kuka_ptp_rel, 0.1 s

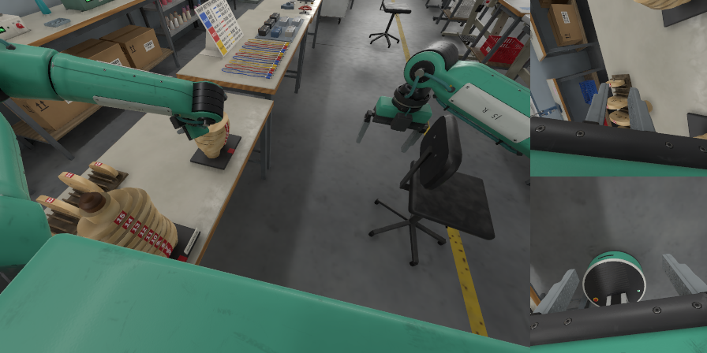R joints 82 41 -75 97 -94 101 -120, 611 -210 1054, 0 1 -100, -9 -100 -1, 110. L joints 109 49 -120 120 -122 108 32, 554 378 1055, 28 72 -64, -44 -49 -75, 26. Torso joints 672. Base. Camera 129 16 1455, 59 13 -80, 22 -98 0

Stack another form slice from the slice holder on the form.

L: PTP_REL {A1 1.77, A2 4.45, A3 0.36, A4 2.88, A5 1.21, A6 -0.52, A7 -4.10}
